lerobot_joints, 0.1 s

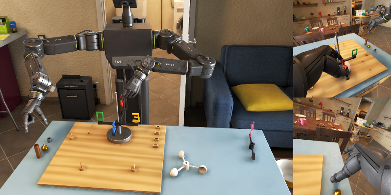R joints 98 66 -111 95 47 -43 99, 631 -380 163, 36 28 -89, 77 -63 12, 54, tips 13 -6 104, 13 84 105, 6 37 62, -8 34 55, -18 33 50. L joints 71 40 -79 131 42 -62 98, 428 -29 186, -8 -57 -82, -99 16 -2, 16, tips 13 -20 104, 13 -59 105, 6 -38 54, -8 -35 49, -18 -34 44. Torso joints 722. Base. Camera 1603 70 797, -88 1 -47, 3 100 -2
{"right_j1.pos": 98.3, "right_j2.pos": 66.3, "right_j3.pos": -111.0, "right_j4.pos": 94.5, "right_j5.pos": 47.0, "right_j6.pos": -43.1, "right_j7.pos": 98.8, "right_grip.pos": 67, "right_thumb_x.pos": 12.6, "right_thumb_y.pos": -6.3, "right_thumb_z.pos": 104.1, "right_index_x.pos": 12.6, "right_index_y.pos": 83.8, "right_index_z.pos": 104.8, "right_middle_x.pos": 5.6, "right_middle_y.pos": 36.9, "right_middle_z.pos": 62.1, "right_ring_x.pos": -8.5, "right_ring_y.pos": 33.8, "right_ring_z.pos": 55.4, "right_little_x.pos": -18.2, "right_little_y.pos": 33.0, "right_little_z.pos": 49.7, "left_j1.pos": 70.9, "left_j2.pos": 40.3, "left_j3.pos": -78.7, "left_j4.pos": 131.4, "left_j5.pos": 42.1, "left_j6.pos": -62.5, "left_j7.pos": 97.7, "left_grip.pos": 20, "left_thumb_x.pos": 12.7, "left_thumb_y.pos": -19.8, "left_thumb_z.pos": 104.5, "left_index_x.pos": 12.8, "left_index_y.pos": -59.5, "left_index_z.pos": 105.3, "left_middle_x.pos": 5.6, "left_middle_y.pos": -37.5, "left_middle_z.pos": 53.9, "left_ring_x.pos": -8.4, "left_ring_y.pos": -35.1, "left_ring_z.pos": 49.0, "left_little_x.pos": -18.2, "left_little_y.pos": -34.4, "left_little_z.pos": 44.3, "t1.pos": 722.1, "forward.pos": 0.0, "left.pos": 0.0, "turn_left.pos": 0.0}

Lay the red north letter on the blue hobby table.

{"right_j1.pos": 98.3, "right_j2.pos": 66.3, "right_j3.pos": -111.0, "right_j4.pos": 94.6, "right_j5.pos": 47.0, "right_j6.pos": -43.2, "right_j7.pos": 98.8, "right_grip.pos": 44, "right_thumb_x.pos": 12.6, "right_thumb_y.pos": 7.4, "right_thumb_z.pos": 104.5, "right_index_x.pos": 12.7, "right_index_y.pos": 69.3, "right_index_z.pos": 105.1, "right_middle_x.pos": 5.6, "right_middle_y.pos": 36.9, "right_middle_z.pos": 62.0, "right_ring_x.pos": -8.6, "right_ring_y.pos": 33.7, "right_ring_z.pos": 54.6, "right_little_x.pos": -18.2, "right_little_y.pos": 32.5, "right_little_z.pos": 50.2, "left_j1.pos": 75.5, "left_j2.pos": 46.2, "left_j3.pos": -79.3, "left_j4.pos": 130.1, "left_j5.pos": 49.7, "left_j6.pos": -56.3, "left_j7.pos": 82.1, "left_grip.pos": 1, "left_thumb_x.pos": 13.7, "left_thumb_y.pos": -28.4, "left_thumb_z.pos": 102.9, "left_index_x.pos": 13.4, "left_index_y.pos": -51.8, "left_index_z.pos": 103.8, "left_middle_x.pos": 5.6, "left_middle_y.pos": -37.6, "left_middle_z.pos": 53.9, "left_ring_x.pos": -8.4, "left_ring_y.pos": -34.7, "left_ring_z.pos": 49.1, "left_little_x.pos": -17.9, "left_little_y.pos": -34.0, "left_little_z.pos": 44.9, "t1.pos": 722.1, "forward.pos": 0.0, "left.pos": 0.0, "turn_left.pos": 0.0}
